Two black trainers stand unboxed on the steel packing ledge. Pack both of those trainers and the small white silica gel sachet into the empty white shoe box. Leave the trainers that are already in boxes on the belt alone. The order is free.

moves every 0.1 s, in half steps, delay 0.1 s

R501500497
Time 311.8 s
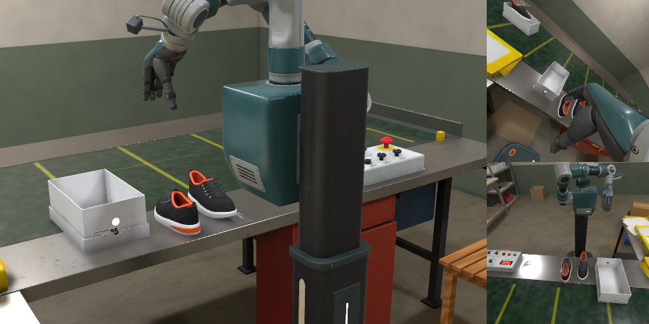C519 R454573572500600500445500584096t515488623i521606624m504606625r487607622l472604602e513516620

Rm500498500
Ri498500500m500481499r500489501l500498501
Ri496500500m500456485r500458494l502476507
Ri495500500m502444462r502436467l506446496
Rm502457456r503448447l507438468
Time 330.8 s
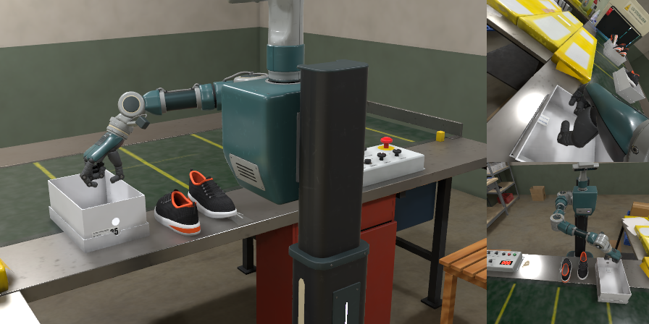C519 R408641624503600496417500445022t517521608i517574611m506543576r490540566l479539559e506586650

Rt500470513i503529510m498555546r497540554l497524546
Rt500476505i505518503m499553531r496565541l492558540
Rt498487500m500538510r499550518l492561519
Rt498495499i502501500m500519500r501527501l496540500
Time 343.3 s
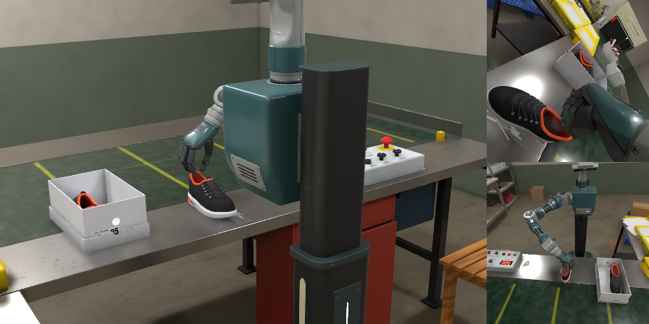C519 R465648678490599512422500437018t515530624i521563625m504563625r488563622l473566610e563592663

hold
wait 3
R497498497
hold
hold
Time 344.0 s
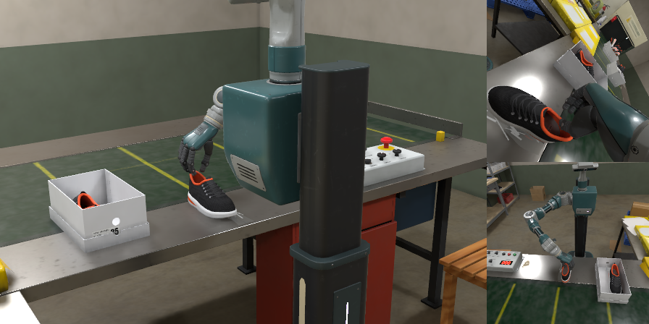C519 R465648678490599512422500437018t515530624i521563625m504563625r488563622l473566610e563592663

hold
R501516496t500497500i500503500m500503500r500504500l500503500
R501536496
R498552494
R496554495e490522497
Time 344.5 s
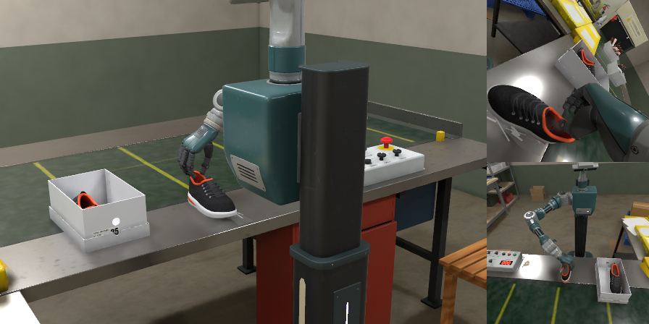C519 R465653677490599512422500437023t515528624i521566625m504566625r488567622l473569610e562595663

R495548493
R498534494
R499518496
hold
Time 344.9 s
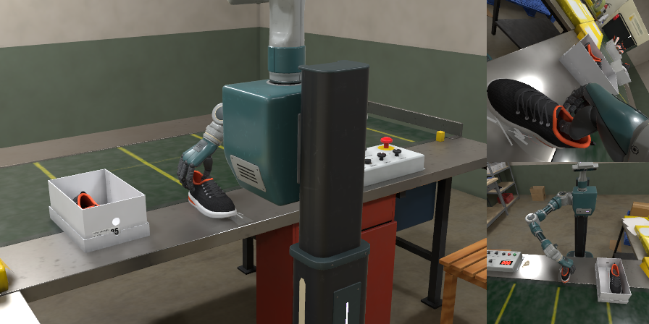C519 R464662677490599512422500437024t515527624i521566625m504566625r488567622l473569610e561598662

hold
hold
Rt500505500i500496500m500495500r500495500l500495500
hold
R501500496t500505500i500496500m500495500r500495500l500494500
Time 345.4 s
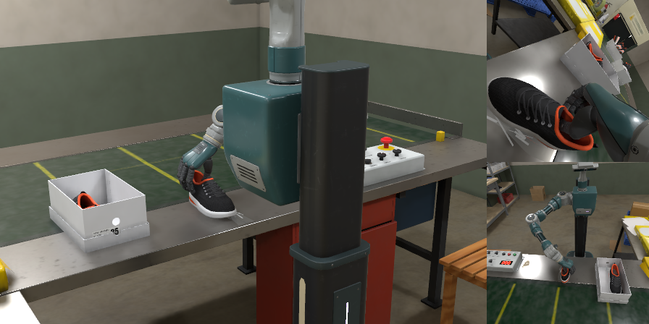C519 R464662677490599512422500437018t515530624i521564625m504563625r488564622l473565610e561598662

Rt500504500i500496500m500495500r500495500l500494500
Rt500503500i500496500m500495500r500495500l500494500
R499498498t500504500i500496500m500495500r500495500l500494500
Rt500504500i500495500m500495500r500494500l500494499
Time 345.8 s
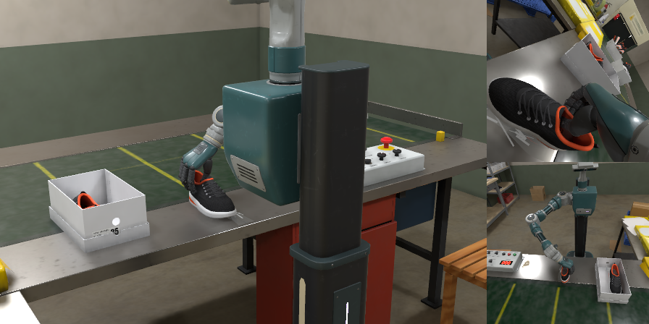C519 R464662677490599512422500437009t515535624i521559625m504557625r488558622l472558610e561598662

Rt500504500i499500500m500495500r500495500l500494499
Rt500499500m500495500r500494500
Rt500506498i499496498m501499499l500499500
Rt501513495i500492497m501498498
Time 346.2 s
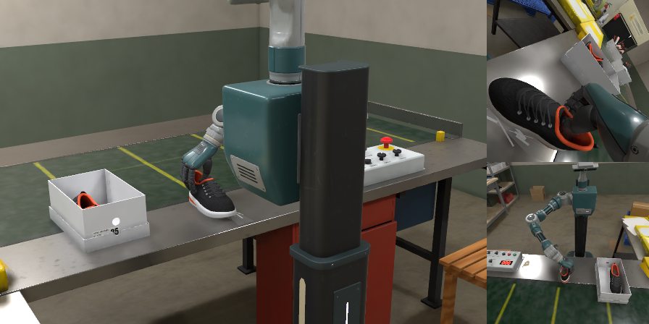C519 R464662677490599512422500437005t515535624i521559625m504553626r488552622l472553609e561598662

Rt502519493i500489497m501497497
Ri500491497
Rt501516494i499490497m500495498
Rl500499500
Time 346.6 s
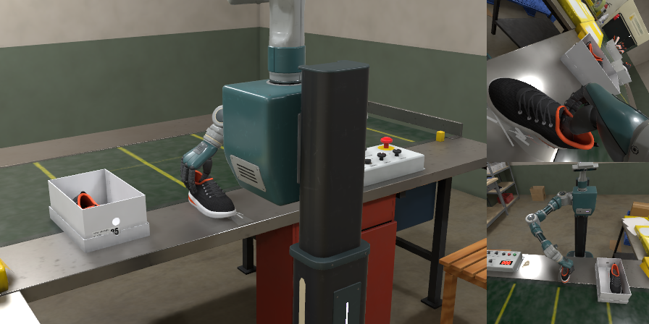C519 R464662677490599512422500437002t516538624i521557625m504554625r488551622l472553609e561598662

R499500498
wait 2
R499492496
R499482496
R499462496
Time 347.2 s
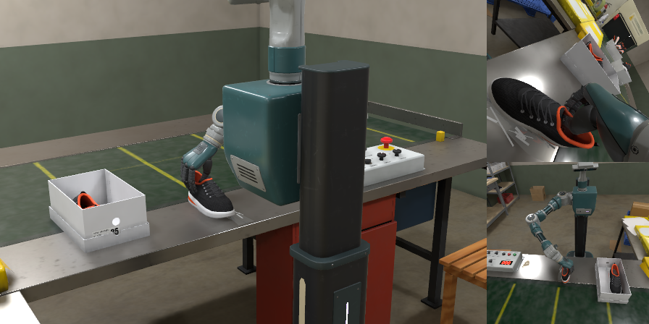C519 R464662677490599512422500437002t516538624i521557625m504553625r488551622l472552609e561598662

R501444496
R495422493e502464506
R488408491e496456508
R474404488e484456508
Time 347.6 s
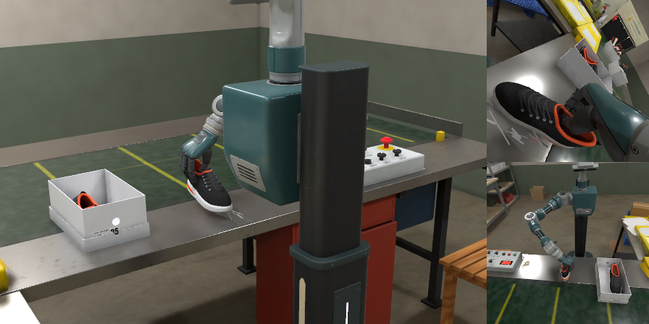C519 R464649676490599512422500437001t516539624i520557625m504553625r488551622l472552609e562591663

R464408483499502498500e472462506
R446414479e455464506
R430428476500502500500e437468503
R417448470500502500500e422476501
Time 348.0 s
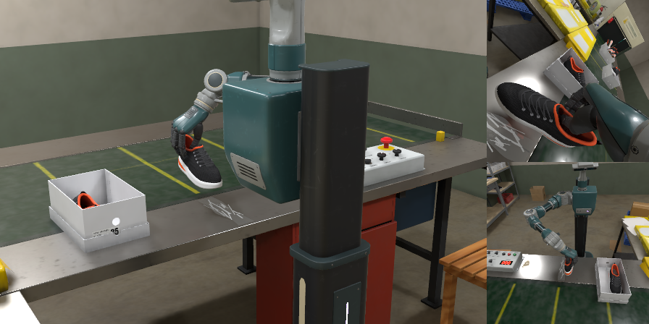C519 R455632673490599512421500438001t516539623i520556625m504553625r488551622l472552609e553584665

R407458468500504500500i500490496r500499500e418478496
R406480464e411488490
R404490464502502499500e410492486
R401496461501502502500e407494478
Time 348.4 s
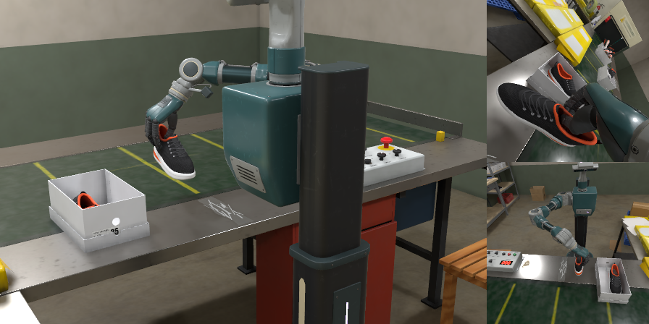C519 R436625667491599512420500440001t516539623i521556625m504553625r488550622l472552609e536580663

R402506459500504500500
R400500459
R400504459502504499500
R402500463t500515494r500497498
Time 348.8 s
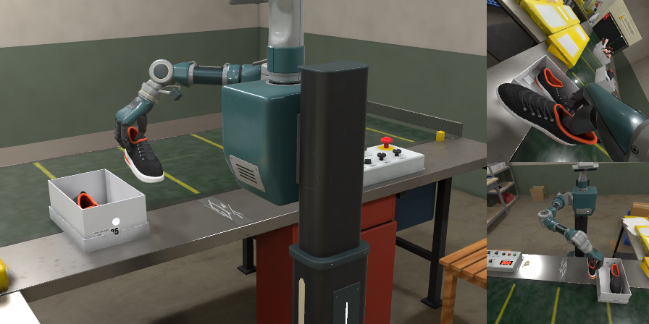C519 R416625659491599512419500441000t516539623i521556625m504553625r488550622l472552609e516580656

R409496465e404494441
R426496471501502502500
R448498479
R474500486
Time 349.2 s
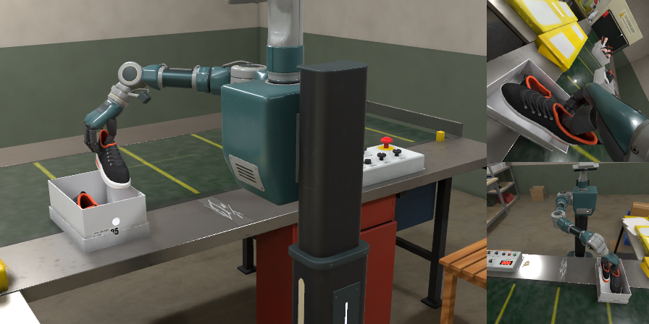C519 R398625653492599512418500443000t516539623i521556625m504553624r488549621l472552609e499579645

R492498495
hold
hold
hold
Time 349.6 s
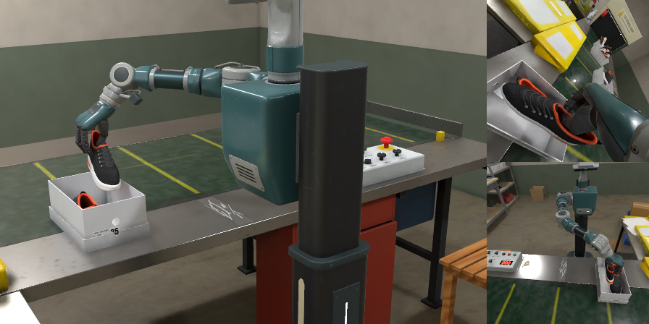C519 R396626653491599513418500443000t516539623i521556625m504552624r488549621l472552609e498579644

hold
hold
R503498497
hold
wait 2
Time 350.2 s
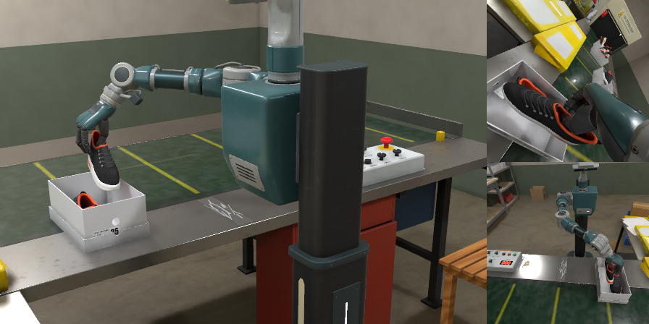C519 R396626653491599513418500443000t516539623i521556625m504552624r488549621l472552609e498579644

R511518494
R517538489
R519556489
R512562491
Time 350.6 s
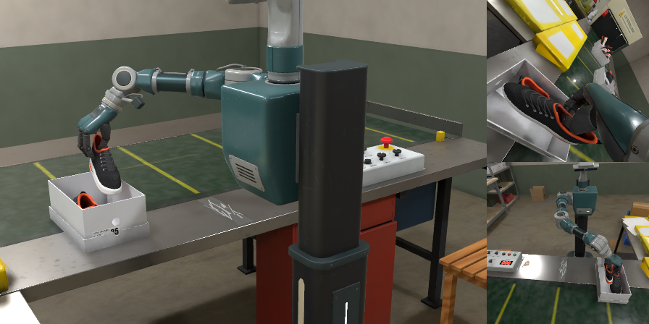C519 R398631652491599513418500443000t516539623i521556625m504552624r488549621l472552609e501583647

R505566492e501532497
R504564492
R502564495
R503564497
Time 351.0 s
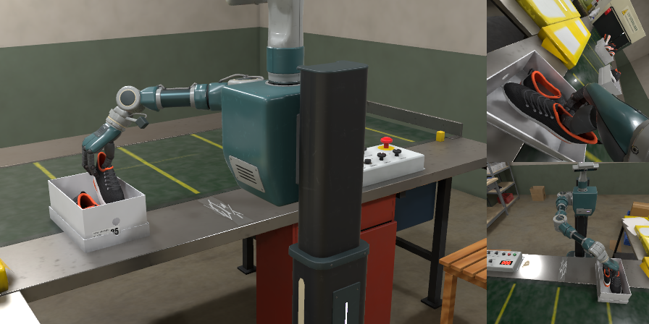C519 R399644651491599513418500443000t516539623i521556625m504552624r488549621l472552609e502590646

R501554497
R501538497
R498528501
R497528503
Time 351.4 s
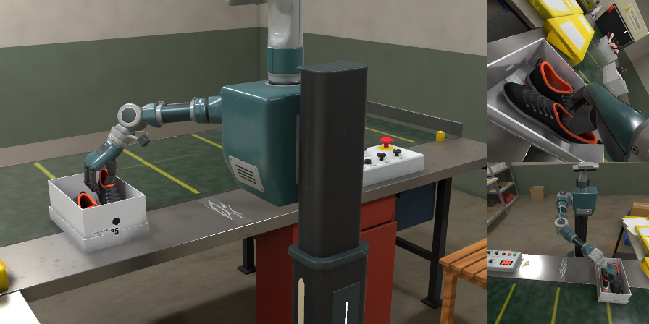C519 R399655651491599513418500443000t516539623i521556625m504552624r488549621l472552609e501596644

R493528505
R496524506
R498514501
R500504500
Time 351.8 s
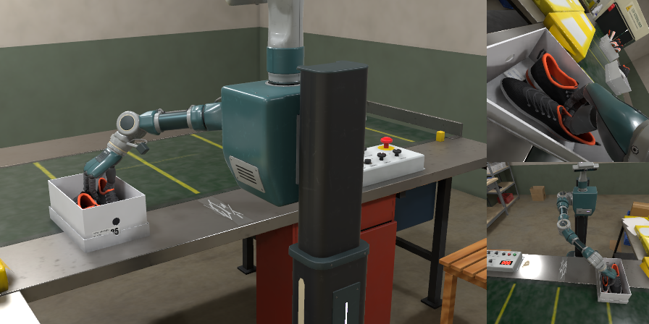C519 R398660652491599512418500443000t516539623i521555625m504553625r488548621l472552609e498599641

R501500497t499515495i499490497r500500501
hold
Rt500512496i499493497m500498499r501500500
Rt500504499i500498499m500499500r500500499
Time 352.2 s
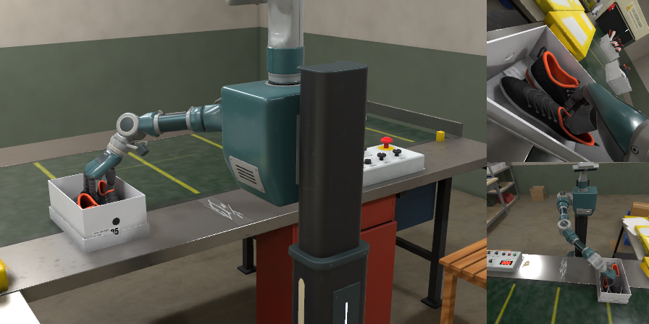C519 R398661652491599512418500443000t515539624i521555625m504552625r488549622l472552609e498599641

R504496499t501500499i501501499m500501500
Rt501499499i501502500m500502500r499501500l500502500
R504494499t500499499i500502500m500502500r500502500l500503500
R502494499t500499500i500503500m500503500r500503500l500504500
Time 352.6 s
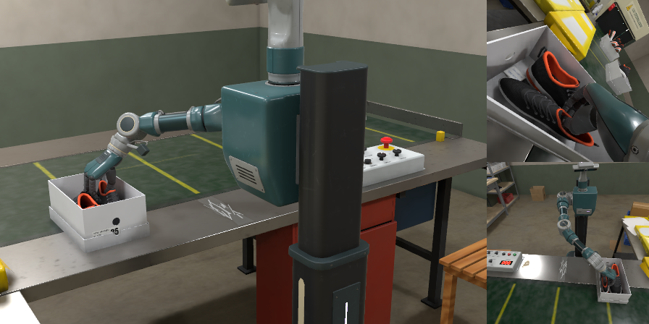C519 R398660653491599512418500443005t516536624i521557625m504554625r487550621l472554609e499599642

R502492499t500496500i500505500m500506500r500507500l500506500
R502488499t500495500m500507500r500508500l500508500
R504480499t500496501i500503501r500506500l500507500
R506462498r500507501l500506500e505474509
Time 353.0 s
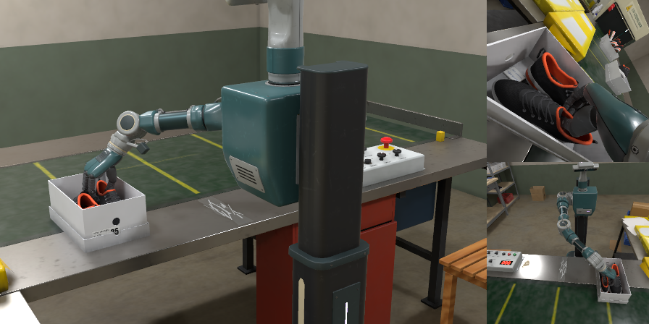C519 R398659653491599513418500443013t515533623i521562625m504560625r488557621l472561609e499598642

R505444496l500503500
R503438497
R503444497r500502500
R502446499
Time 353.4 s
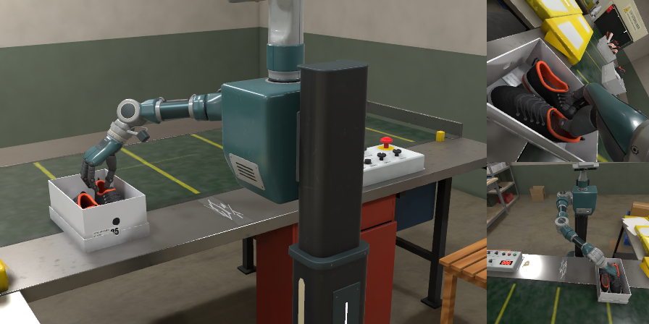C519 R399648653491599513418500443016t515531625i521562625m504562625r487562622l472565609e501591645

R504450499
R503468497
hold
hold
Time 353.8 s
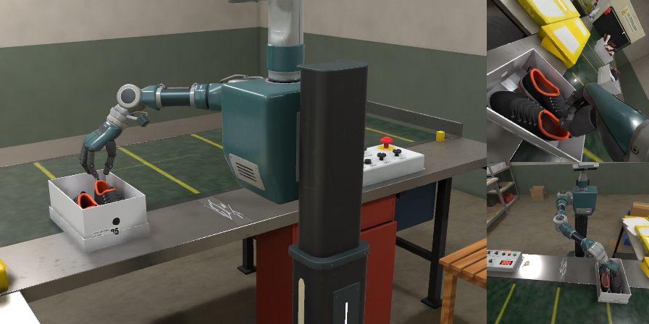C519 R400640653491599513418500443016t516531625i521562625m504562625r487563622l472565609e502588646

hold
R523490487t499495500i500505500m500505500r500505500l500505500
R549480476t499489500i500511500m500511500r500510500l500511500e555482542
R572474470t500484500i500515500m500514500r500514500l500515500
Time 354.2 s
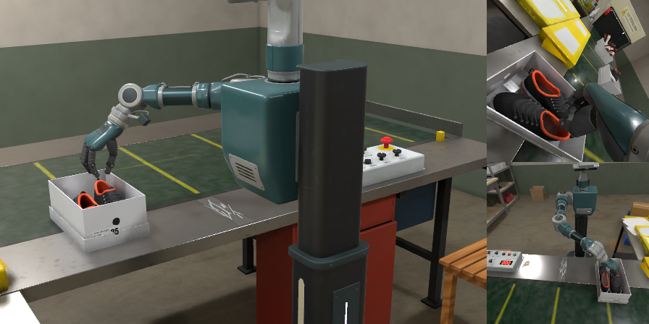C519 R404638651491599513418500443025t515527625i521567625m504567625r487567622l472569609e507586651

R581472466t500482500i500517500m500515500r500518500l500514500
R587472464t500482500i500518500m500517501r500517500l501514500
R587474464t500482500i500518500m500519500r500517500l501514498
R585474465t500482500i500518500m500520500r500515500l501514496e580474528
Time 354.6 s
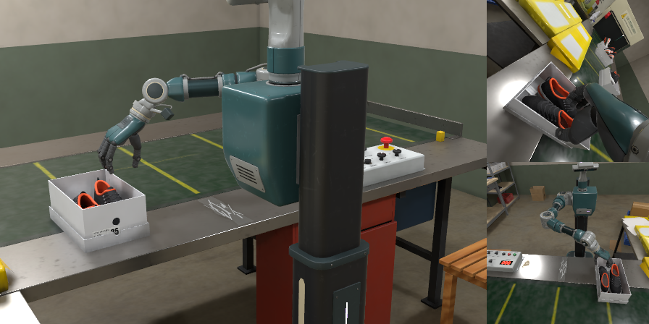C519 R421633644491599513418500443068t515505625i521589626m504587626r487588622l472589609e525581660

R580474467t500482498i500513499m500519499r500518500l500513495
R564476472i500508499
R548484479i500506499l499506497
R524490489m500502500l499504498
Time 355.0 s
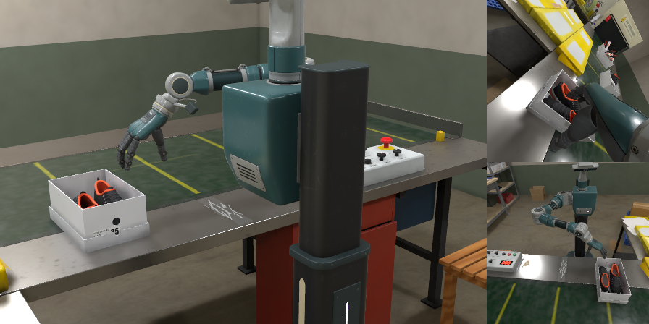C519 R435628639491599513418500443096t515488623i521604625m504606625r487606622l472602604e538577663

R509496495r500501500
hold
R499500496
hold
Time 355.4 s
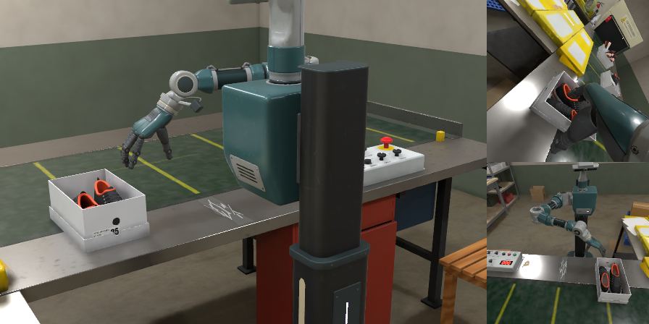C519 R436628639491599513418500443096t515487623i521604625m504606625r487607622l471605602e539576663

hold
hold
R499500496
hold
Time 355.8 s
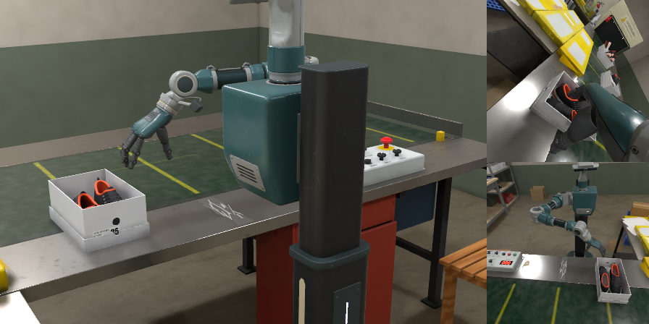C519 R436628639491599513418500443096t515487623i521604625m504606625r487607622l471605602e539577663

hold
hold
hold
hold
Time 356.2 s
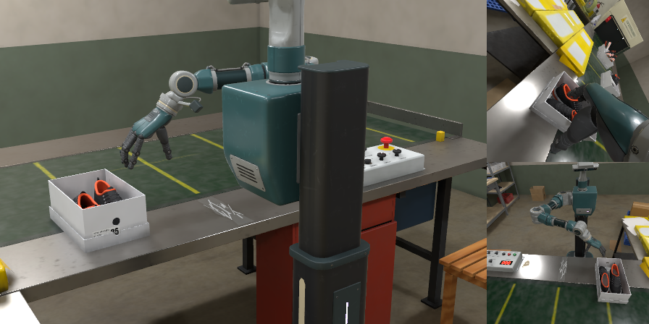C519 R436628639491599513418500443096t515487623i521604625m504606625r487607622l471605602e539577663

done
